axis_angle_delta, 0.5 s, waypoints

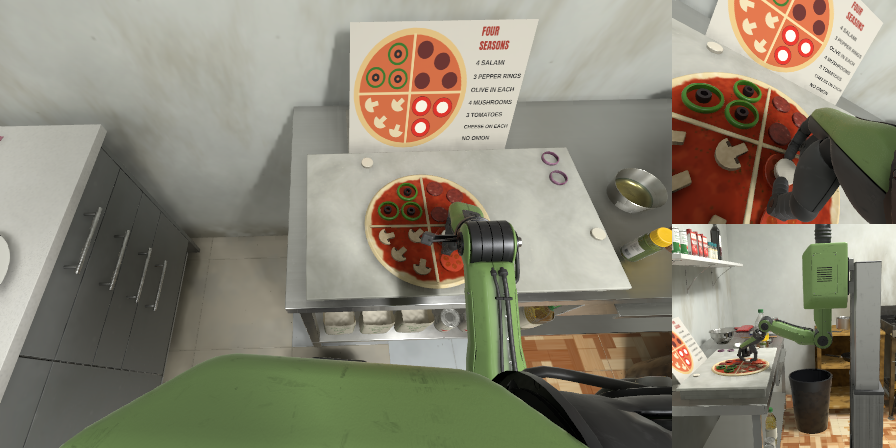R 442 -217 973, 0 0 -100, 98 -21 0, 14, tips 17 25 107, 17 65 108, 6 44 67, -10 41 60. Camera 114 4 1623, 47 3 -88, 7 -100 0

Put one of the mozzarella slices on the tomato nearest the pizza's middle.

position: 0.0 0.1 -0.3; rotation: 0.01 -0.02 1.00 0.5; gripper: 1.1; thumb: 0.0 0.1 -0.1; index: 0.1 -0.4 -0.1; middle: 0.0 0.0 0.0; ring: 0.0 0.0 0.0
